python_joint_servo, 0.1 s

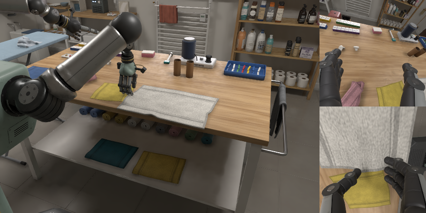R joints -50 146 48 95 -69 28 -35, 576 -264 909, 5 0 -100, -100 0 -5, 50, tips 0 -35 145, 23 33 147, 0 33 146, -23 33 147. L joints 138 24 -124 96 -42 -8 -105, 738 75 1110, 81 -20 -55, -10 -97 20, 126, tips 0 76 145, 23 -74 147, 0 -74 147, -23 -74 147. Torso joints 582. Camera -398 -818 1466, 80 32 -51, 37 -93 -1
right.servo_j([-0.867, 2.540, 0.843, 1.666, -1.205, 0.491, -0.613])
right.gripper.move(0.050)
right.move_thumb(0.000, -0.035, 0.145)
right.move_index(0.023, 0.033, 0.147)
right.move_middle(0.000, 0.033, 0.146)
right.move_ring(-0.023, 0.033, 0.147)
left.servo_j([2.402, 0.418, -2.172, 1.679, -0.731, -0.136, -1.833])
left.gripper.move(0.126)
left.move_thumb(0.000, 0.076, 0.145)
left.move_index(0.023, -0.074, 0.147)
left.move_middle(0.000, -0.074, 0.147)
left.move_ring(-0.023, -0.074, 0.147)
torso.move(0.582)

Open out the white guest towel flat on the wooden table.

right.servo_j([-0.881, 2.549, 0.841, 1.659, -1.197, 0.488, -0.608])
right.gripper.move(0.055)
right.move_thumb(0.000, -0.038, 0.145)
right.move_index(0.023, 0.036, 0.146)
right.move_middle(0.000, 0.036, 0.146)
right.move_ring(-0.023, 0.036, 0.147)
